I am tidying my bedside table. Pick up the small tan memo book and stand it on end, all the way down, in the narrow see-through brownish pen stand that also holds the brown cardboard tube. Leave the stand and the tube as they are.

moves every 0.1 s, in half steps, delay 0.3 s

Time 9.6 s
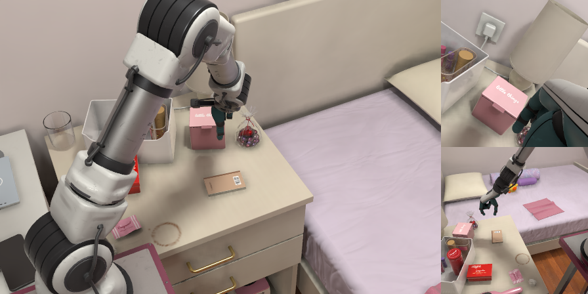C543 R494742523493600498492502600027t515518624i515576625m506544571r490541563e484616440

R517516492499498512500t500483500i500517500
R527534491498496522500i500514500
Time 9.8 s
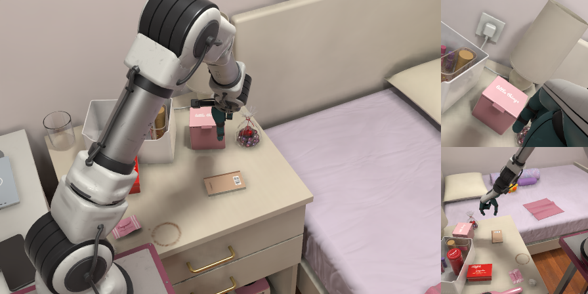C543 R494742523493600498491502600028t515517625i515577625m506543574r490541566e484616440

R533548489497494532500
R536558488494492536500
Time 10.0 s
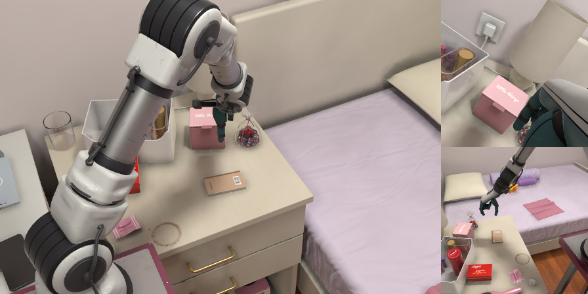C543 R495743523491600497491502600038t515510625i515584626m506543574r490541566e484617441

R534560488494492536500
R529560489496494534500
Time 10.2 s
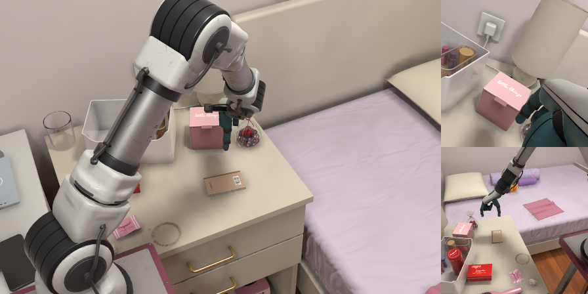C543 R498748522481598496489502599053t515501625i515593625m506543574r490541566e488620443

R527564489496494534500
R523566492496494536500
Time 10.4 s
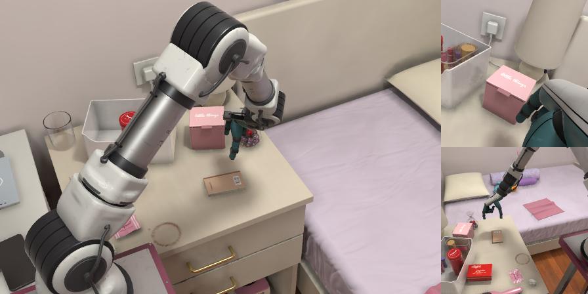C543 R501755521468595493485503599054t515499624i515594625m506543574r490541566e495628446

R521568492496494536500
R515562494497494532500
